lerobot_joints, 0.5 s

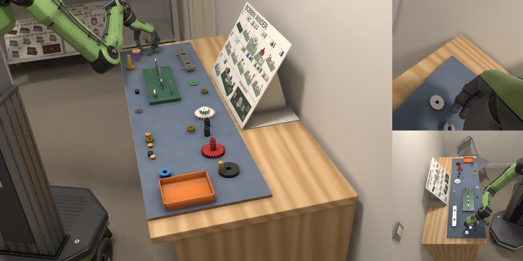R joints 9 33 108 -100 62, 474 -407 47, 0 0 -100, 46 -89 0, 34, tips 15 23 124, 24 71 125, 6 72 125, -10 40 66. Torso joints 700. Base. Camera -1214 -975 780, 81 19 -55, 18 -98 -6
{"j1.pos": 9.5, "j2.pos": 32.7, "j3.pos": 108.0, "j4.pos": -100.0, "j5.pos": 62.3, "grip.pos": 35, "thumb_x.pos": 15.1, "thumb_y.pos": 22.7, "thumb_z.pos": 124.2, "index_x.pos": 23.7, "index_y.pos": 71.1, "index_z.pos": 125.1, "middle_x.pos": 6.0, "middle_y.pos": 71.5, "middle_z.pos": 125.2, "ring_x.pos": -10.0, "ring_y.pos": 40.4, "ring_z.pos": 66.0, "t1.pos": 700.3, "forward.pos": 0.0, "left.pos": 0.0, "turn_left.pos": 0.0}

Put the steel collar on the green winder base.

{"j1.pos": 9.0, "j2.pos": 32.7, "j3.pos": 107.1, "j4.pos": -98.7, "j5.pos": 62.5, "grip.pos": 35, "thumb_x.pos": 15.2, "thumb_y.pos": 22.7, "thumb_z.pos": 124.0, "index_x.pos": 23.6, "index_y.pos": 71.2, "index_z.pos": 124.9, "middle_x.pos": 6.0, "middle_y.pos": 72.0, "middle_z.pos": 124.9, "ring_x.pos": -10.1, "ring_y.pos": 40.0, "ring_z.pos": 66.5, "t1.pos": 700.3, "forward.pos": 0.0, "left.pos": 0.0, "turn_left.pos": 0.0}
